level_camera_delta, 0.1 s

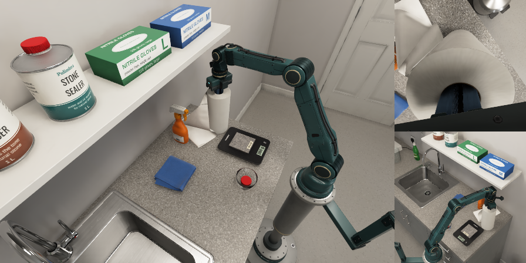R 78 622 804, 0 100 0, 85 0 53, 9. Camera 819, -3 73 69, 100 4 0

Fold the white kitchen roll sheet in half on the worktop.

R500502499500495500517
